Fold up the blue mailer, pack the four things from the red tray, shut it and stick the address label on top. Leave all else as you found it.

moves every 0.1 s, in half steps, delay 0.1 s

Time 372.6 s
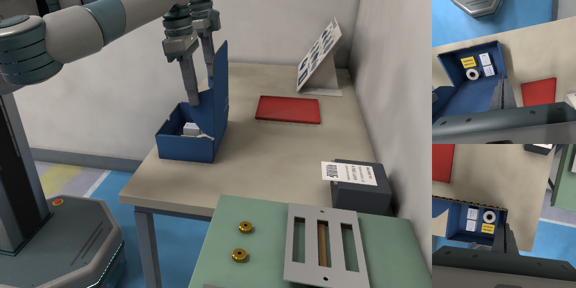C530 R483590460518598496479500402002e414538401 L495590513517598496523499597002e455531596

R481508510497510480500 L480508501495488481500
R479508509496506477500 L478510502494492478500
R484506508 L484508502496496483500
R491502505499502491500 L490502503497498490500
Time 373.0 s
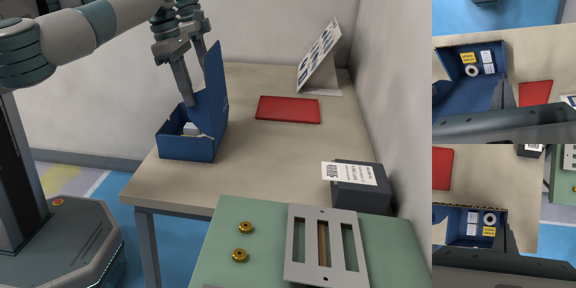C530 R481592461530595493474501404002e412540397 L492591513530595495516500599002e455531600

hold
hold
R497498501
hold
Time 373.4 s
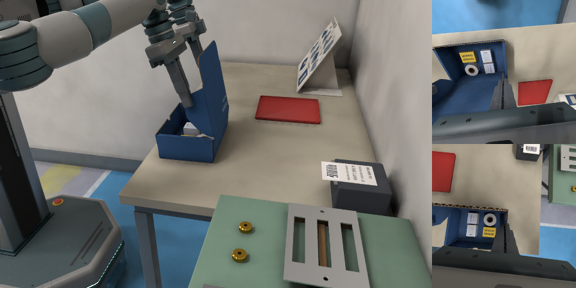C530 R480592462532595492473501404002e412540397 L491592513532595494516501599002e454531600

hold
R490506503496502488500 L488508502497498486500
R481514505493502474500 L480516503493496474500
R474524507491502464500 L473524504491498464500
